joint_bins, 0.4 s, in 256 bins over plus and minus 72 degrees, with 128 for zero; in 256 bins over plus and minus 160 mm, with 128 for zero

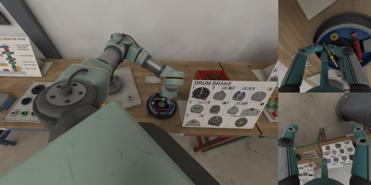R joints -10 122 25 109 -92 110 84, 363 -406 459, 0 0 -100, 0 100 0, 142, tips 0 -82 147, 71 41 147, -71 41 147. L joints 75 44 -102 113 -148 90 -83, 466 225 85, 19 9 -98, -65 -73 -19, 10, tips 0 14 146, 11 -7 146, -9 -6 147. Torso joints 498. Base. Head 48 54. Camera 74 53 683, 39 44 -81, 74 -67 0

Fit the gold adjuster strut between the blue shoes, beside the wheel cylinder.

128 128 128 128 128 128 128 255 128 128 128 128 128 128 128 128 128 128 128 128 128 128 128 128 0 128 131 128 124 131 128 131 130 127 128 128 128 128 128 128
